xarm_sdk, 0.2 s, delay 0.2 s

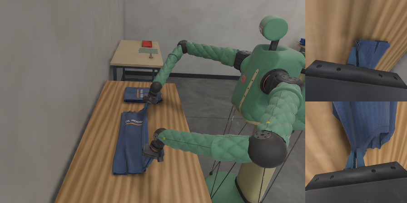R 771 -274 58, 34 0 -94, 94 -1 34, 5. L 777 330 58, 34 0 -94, 94 0 34, 5. Base. Camera 835 1176 910, -7 -88 -47, -100 5 6
right.set_servo_cartesian([770.5, -273.7, 57.6, 160.1, 0.0, 89.7])
right.set_gripper_position(38)
left.set_servo_cartesian([776.6, 330.5, 57.7, 160.1, 0.2, 89.7])
left.set_gripper_position(37)
base.move(0.0, 0.0, 0.0)

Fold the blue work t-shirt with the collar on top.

right.set_servo_cartesian([734.1, -273.1, 38.6, 158.9, 0.1, 89.7])
right.set_gripper_position(50)
left.set_servo_cartesian([740.0, 330.1, 39.4, 158.9, 0.0, 89.6])
left.set_gripper_position(51)
